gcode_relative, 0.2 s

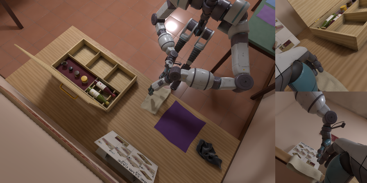R 528 8 822, 87 14 -47, 46 7 88, 53, tips 21 22 153, 30 95 155, 6 95 155. L 704 18 892, -7 -2 -100, -92 39 5, 56, tips 21 -20 153, 30 -96 155, 5 -97 155. Base. Camera 1327 168 2197, -37 -18 -91, -59 81 8

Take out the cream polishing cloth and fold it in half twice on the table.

T1 G91 G1 X-3.7 Y-1.7 Z-3.0 A0.0 B0.0 C0.0 S56.0
T1 M100 (thumb) -0.1 -1.3 0.0
T1 M100 (index) 0.0 1.3 -0.3
T1 M100 (middle) 0.0 0.9 0.0
T2 G91 G1 X-15.8 Y-10.5 Z-11.3 A-0.7 B-1.2 C-1.6 S59.5
T2 M100 (thumb) -0.1 1.4 0.0
T2 M100 (index) 0.0 -1.1 0.0
T2 M100 (middle) 0.5 -1.2 0.0
